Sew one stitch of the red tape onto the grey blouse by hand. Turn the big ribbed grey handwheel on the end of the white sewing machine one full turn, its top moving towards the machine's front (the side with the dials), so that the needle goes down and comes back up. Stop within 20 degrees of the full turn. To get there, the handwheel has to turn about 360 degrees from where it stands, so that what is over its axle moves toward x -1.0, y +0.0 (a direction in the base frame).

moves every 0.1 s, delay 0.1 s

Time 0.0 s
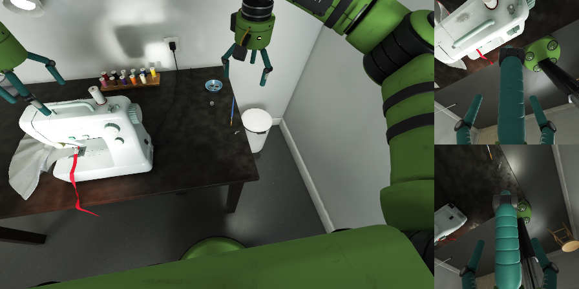C557 R519584362500600500599500515102e572544319 L401577330500600500599500515102e381549270

hold
R500501500
R500502500
R500505500e500505500 L500499500e501501500
R500508500e500508500
R500511500e500512500 Le502501500
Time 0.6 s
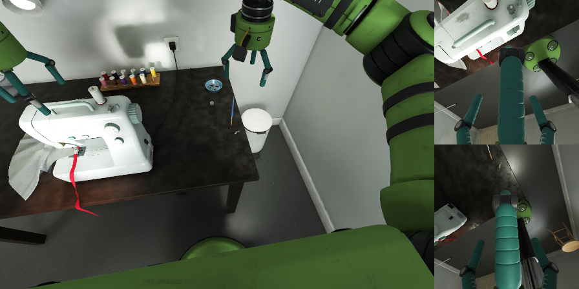C557 R519584362500600500599500515102e572543319 L401576330500600500599500516102e381548270

R500513500e500514500 Le502500500
R500516500e500517500 Le502500500
R500519500e500519500 Le503501500
R500521500e500521500 Le504501500
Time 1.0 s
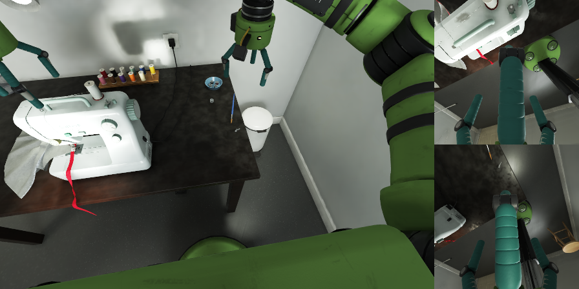C557 R519584362500600500599500515102e572543319 L401571330500600500599500516102e381544270

R500524500e500524500 Le505501499
R500525500e500525500 Le506501499
R500526500e500527500 L500499500e507501499
R500527500e500527500 Le508501499
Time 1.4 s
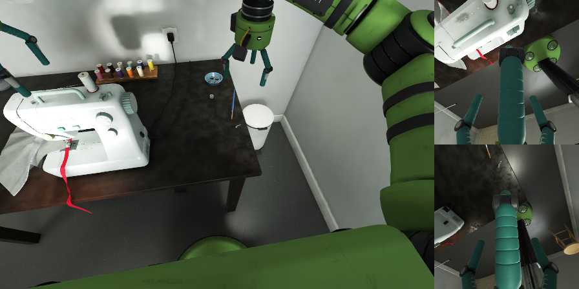C557 R519584362500600500599500515102e572543319 L401563330500600500599500515102e383536270

R500528500e500528500 Le509501499
R500529500e500528500 Le510501498
R500529500e500529500 Le511501498
R500529500e500528500 Le512501498
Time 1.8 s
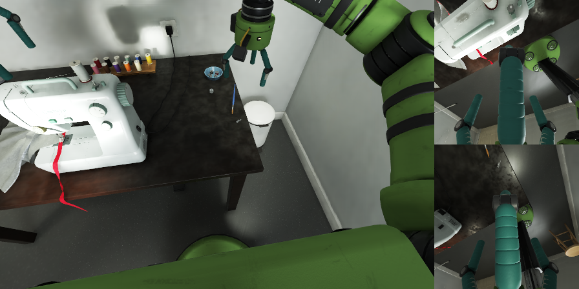C557 R519584362500600500599500515102e572543319 L401553330500600500599500516102e385527269

R500528500e500528500 Le513502498
R500527500e500527500 L500500500e514502498
R500526500e500527500 Le515503499
R500524500e499526500 Le516503499
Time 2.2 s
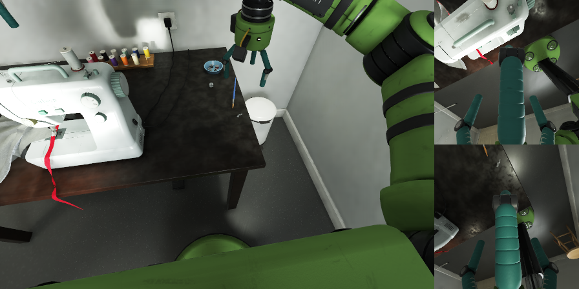C557 R519585362500600500599500515102e572543319 L401544330500600500599500515102e390519269

R500523500e499524500 Le516503499
R500520500e500521500 Le515502499
R500518500e500518500 Le513502499
R500515500e500515500 L500501500e512502499
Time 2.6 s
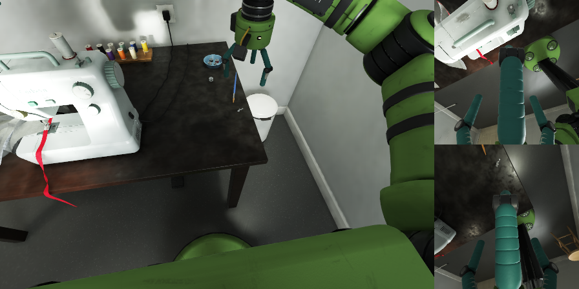C557 R519584362500600500599500515102e572543319 L401536330500600500599500516102e395511268

R500513500e500513500 Le510502500
R500510500e500510500
R500507500
hold
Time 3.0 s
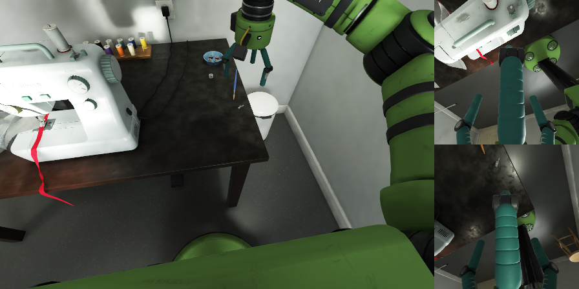C557 R519584362500600500599500515102e572543319 L401532330500600500599500516102e398508268

hold
hold
R495501500499516504500
R490501501497533508500
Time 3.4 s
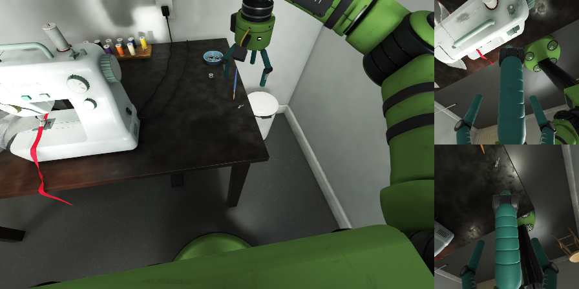C557 R519584362500600500599500515102e572544319 L401532330500600500599500516102e399508268

R484500501495552512500
R481500501491563514500
R476499501488569515500
R474499502484570515500
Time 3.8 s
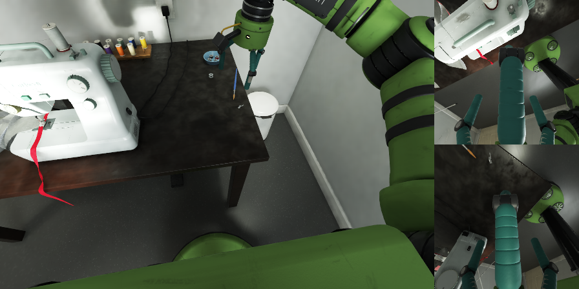C557 R514584363486599498590512458102e573546319 L401532330500600500599500516102e399508268

R471499502480570514500
R469499502477569514500
R466499502474568513500
R464498501471567513500
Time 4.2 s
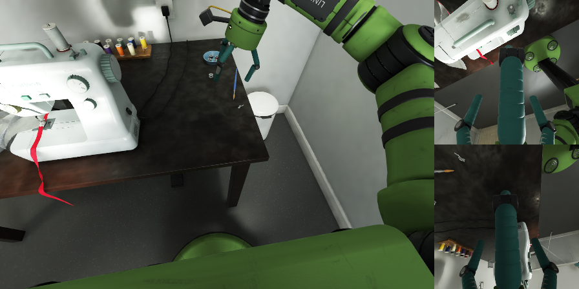C557 R504584363467594495529505404102e572548319 L401532330500600500599500516102e399508268

R463498501467565513500e493506503
R462498501464563513500e494506502
R462499502460561512500
R461498502458560512500
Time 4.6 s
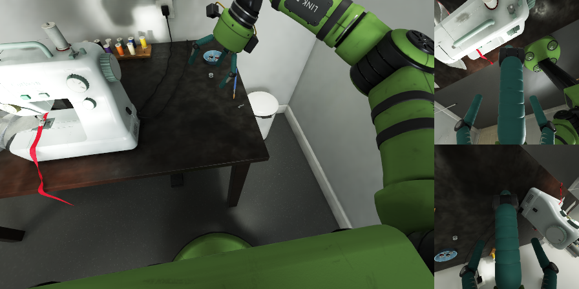C557 R492583364448585493459468415102e570550320 L401531330500600500599500516102e399508269

R460498502454558511500
R460497502452555511500
R460497501449552510500
R460498501446550510500
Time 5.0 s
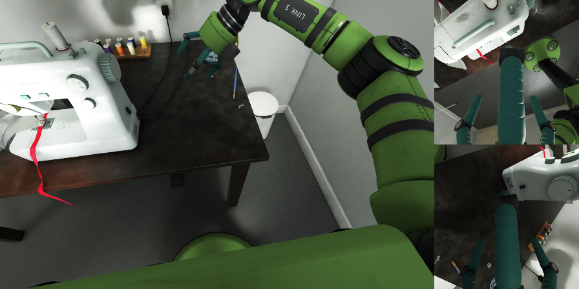C557 R479582364432573491429432483102e567553321 L401531330500600500599500516102e399508269

R461498501444548509500
R462498501442545509500
R463497501440542509500
R464497501438539509500
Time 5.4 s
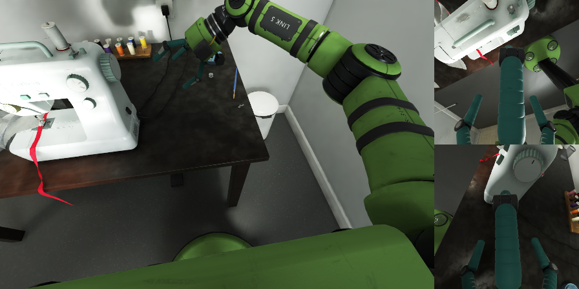C557 R466581365419558489449441562102e562556322 L401531330500600500599500516102e399508269

R465497501436535509500
R467498501434532508500
R469497501432529508500
R471498500431526508500
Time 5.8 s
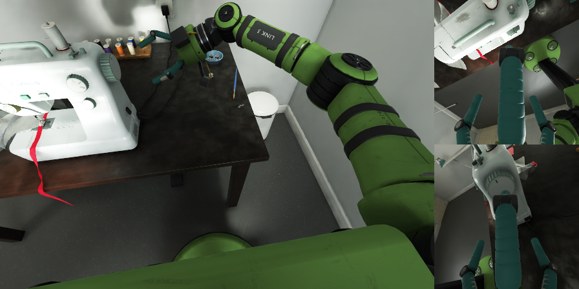C557 R454580365409540487487502599102e556561322 L401531330500600500599500516102e399508269

R474497500430522508500
R476498500429519508500
R479497501428515507500
R481498500430511507500
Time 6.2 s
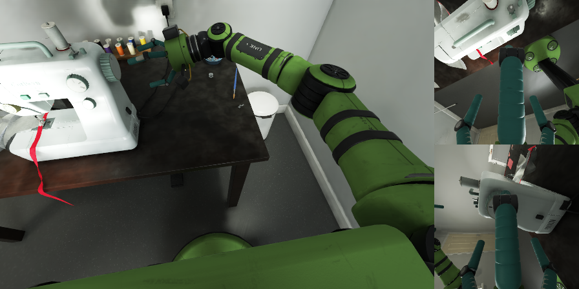C557 R445579365403521487506574567102e549565322 L401531330500600500599500516102e399508269

R484498500438507506500e482508497
R488499499449504505500e485496500
R492498500462503504500e490488502
R496498501478502503500e496488501
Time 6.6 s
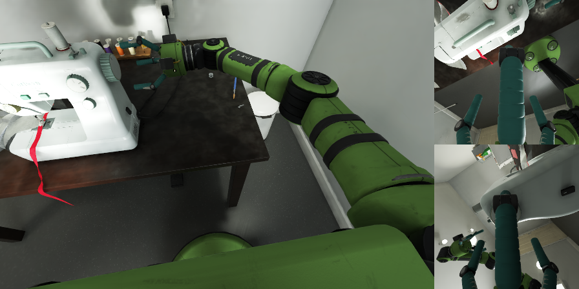C557 R440579365401504486504600503102e543569321 L401532330500600500599500516102e399508268

hold
hold
hold
hold
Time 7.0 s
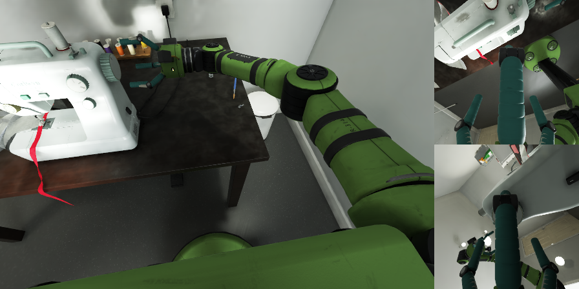C557 R439579365401500487502599489102e542566321 L401531330500600500599500516102e399508268

R491501499
R482502498
R473502497
R472502497500500500490
R476501497
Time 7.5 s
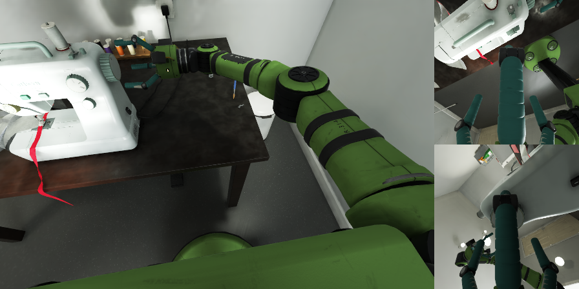C557 R435579365401500487502599489102e537566321 L401531330500600500599500516102e399508269

R483501498
R490501499
hold
hold
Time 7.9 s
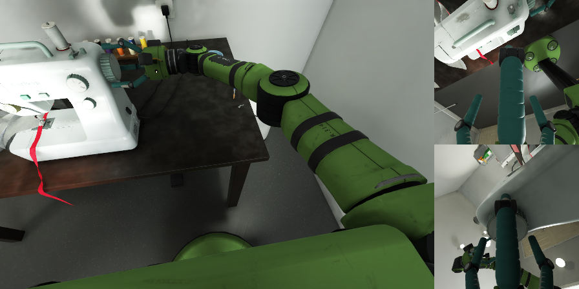C557 R428579364401500487502599489092e529567319 L401531330500600500599500516102e399508269

R500500501500500500460
R500500500500500500460
R500500500500500500460
R500500500500500500460
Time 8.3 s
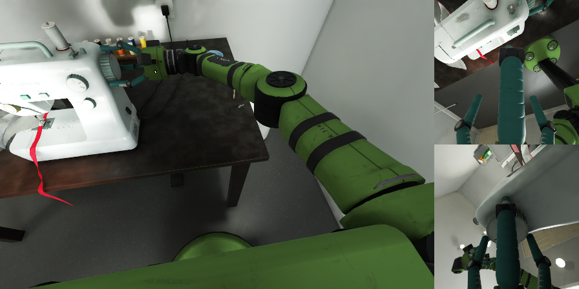C557 R428579364401500487502599489074e528567318 L401531330500600500599500516102e399508269

R500500500500500500490
R500500500500500500490
R500500500500500500490
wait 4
R500500500514500501500
R500500500529500503500
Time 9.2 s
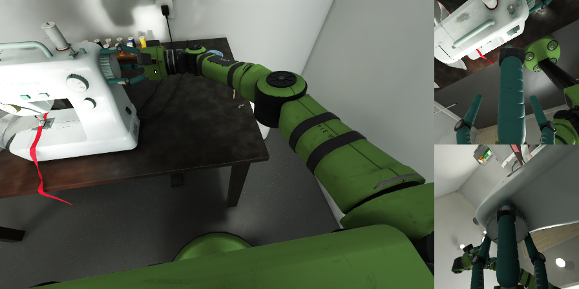C557 R428579364401500487502599489069e528567318 L401531330500600500599500516102e399508269

R500500500547500506500
R500500500559500507500
R500500500567500508500
R500500500570500508500
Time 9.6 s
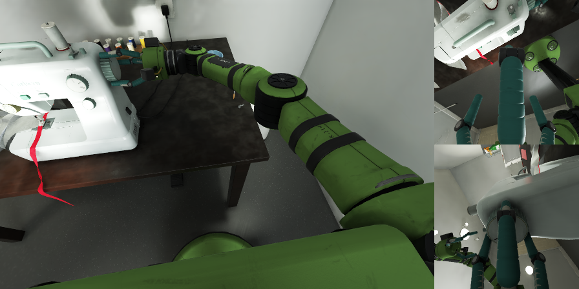C557 R428579364401499487495594533069e528568318 L401531330500600500599500516102e399508268

R500500500571500508500
R500500501572501507500
R500500501572501507500
R500500501572501508500
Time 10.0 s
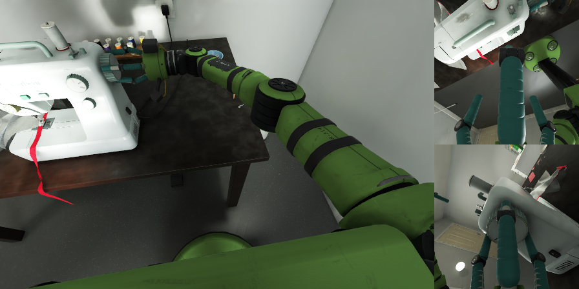C557 R428579364401499486487541590069e528570317 L401531330500600500599500516102e399508268

R499500501571501508500
R499499501571501508500
R499499501571501508500
R499499501571501508500
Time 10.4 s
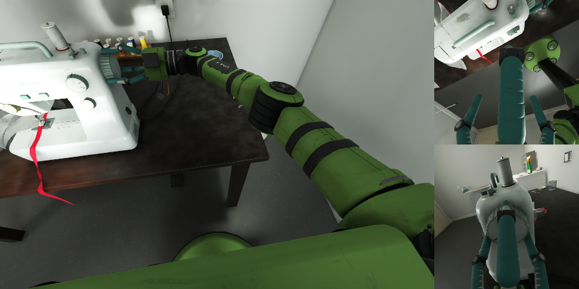C557 R428580364401499486488460591069e527572317 L401531330500600500599500516102e399508268

R499499501571501508500
R499499500571501508500e504500500
R499499500571502508500
R499499500572502508500
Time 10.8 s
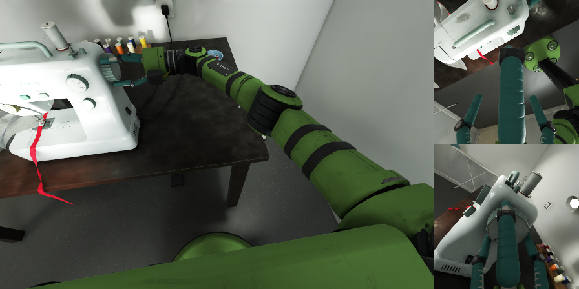C557 R428580364401499486496406533069e527573316 L401531330500600500599500516102e399508268

R499499500572501509500
R499499500572501509500
R499499500571501509500
R499499500571501508500
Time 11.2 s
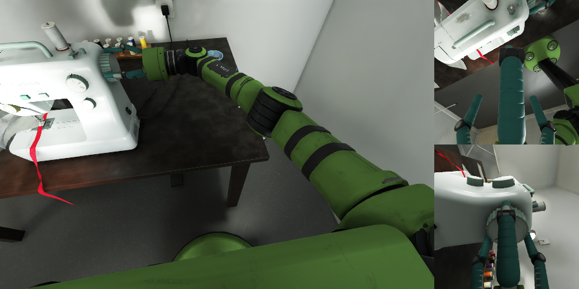C557 R428580364401499486507412453069e527574316 L401532330500600500599500516102e399508268

R499499500571501508500
R499499500571501508500
R499499500571501508500
R499499500571500508500
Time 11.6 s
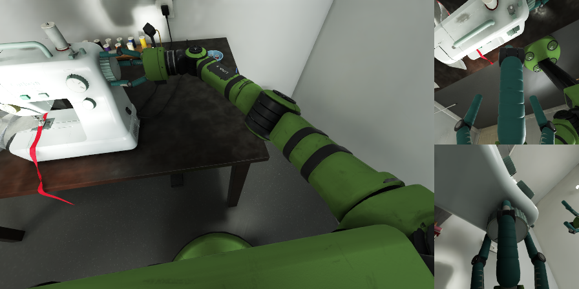C557 R428580364401499487513475404069e527575315 L401532330500600500599500516102e399508268

R499500500571501508500
R499500500572501508500
R499500500572501508500
R499500500570501507500
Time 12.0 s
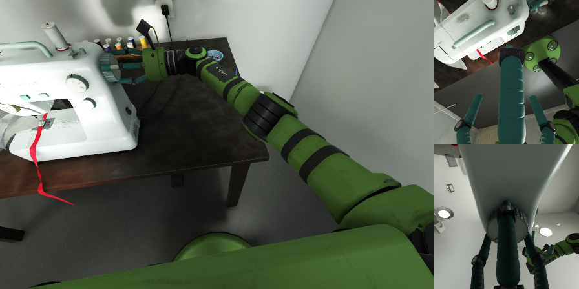C557 R428580364401498486511554417069e526576315 L401532330500600500599500516102e399508268

R499500500562501506500
R499500500551501505500
R499500500533501502500
R499500500517501500500
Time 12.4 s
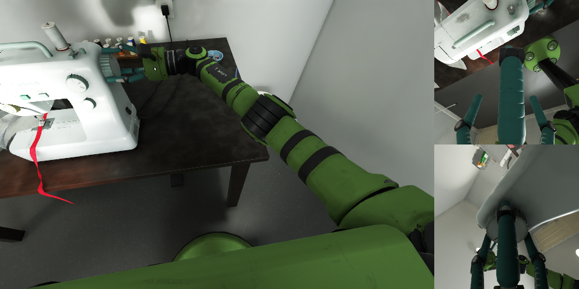C557 R428579364401499486502597475069e525577314 L401532330500600500599500516102e399508268

hold
hold
hold
R500500500500501498533
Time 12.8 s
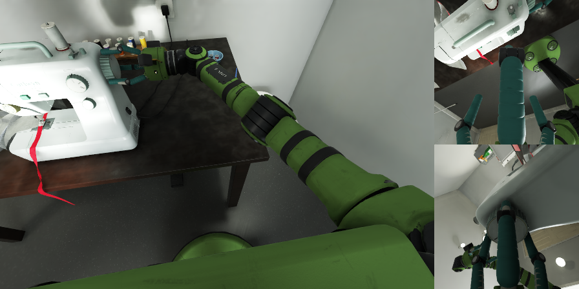C557 R428579364401499487500599489069e525578314 L401532330500600500599500516102e399508268

R502500501
R511500502
R523501504
R539501506
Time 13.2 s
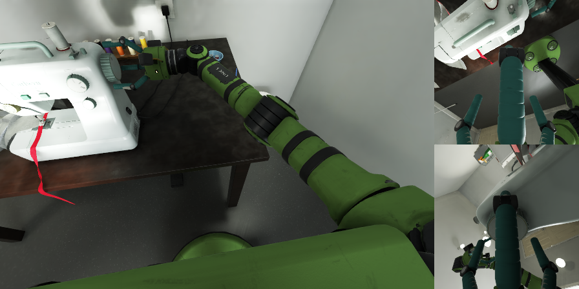C557 R430579364401500487502599489102e527578315 L401532330500600500599500516102e399508269

R549500507e546512507
R551500507
R544499505
R528500502
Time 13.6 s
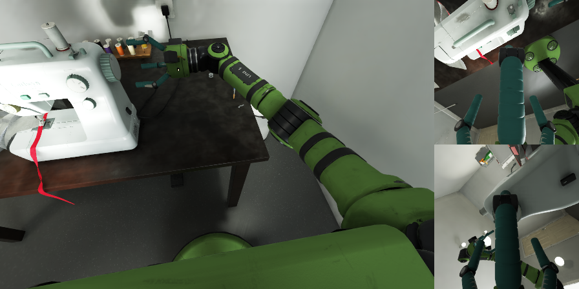C557 R445579366401501488502599489102e540582317 L401532330500600500599500516102e399508268

R514500501
hold
hold
hold
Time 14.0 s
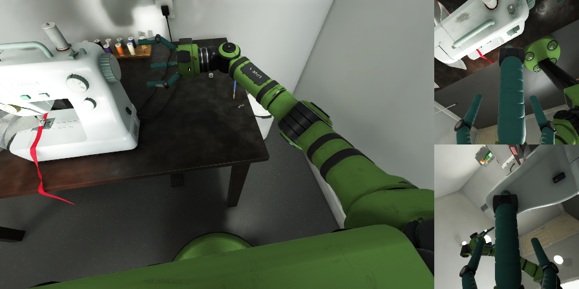C557 R450580367401501487502599489102e547584317 L401532330500600500599500516102e399508268

hold
hold
hold
hold
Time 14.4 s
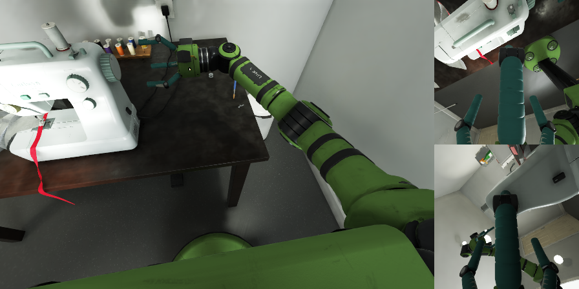C557 R450580367401501487502599489102e547584317 L401532330500600500599500516102e399508269

hold
hold
hold
hold
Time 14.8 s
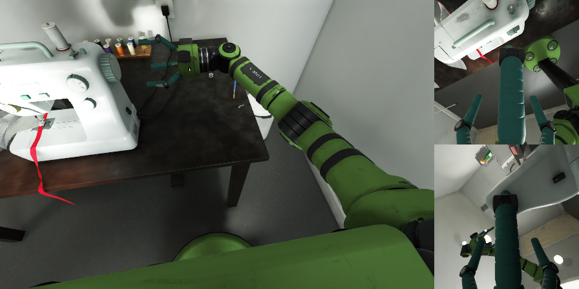C557 R450580367401501487502599489102e547584317 L401532330500600500599500516102e399508269

done
